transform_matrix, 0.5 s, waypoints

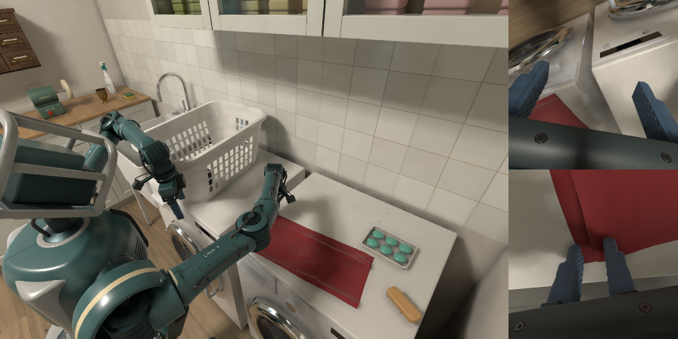R 611 -97 864, -3 1 -100, -99 -14 3, 22. L 311 47 1045, 8 -6 -100, 58 81 0, 86. Camera 70 -585 1614, 55 59 -58, 69 -72 -7
right matrix: 0.144 -0.989 -0.035 0.611 -0.989 -0.144 0.010 -0.097 -0.015 0.033 -0.999 0.864; gripper: 0.022
left matrix: -0.811 0.580 0.081 0.311 0.577 0.815 -0.055 0.047 -0.098 0.002 -0.995 1.045; gripper: 0.086

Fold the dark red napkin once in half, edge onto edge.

right matrix: 0.144 -0.989 -0.035 0.611 -0.989 -0.144 0.010 -0.097 -0.015 0.033 -0.999 0.861; gripper: 0.025
left matrix: -0.811 0.580 0.081 0.311 0.577 0.815 -0.055 0.047 -0.098 0.002 -0.995 1.044
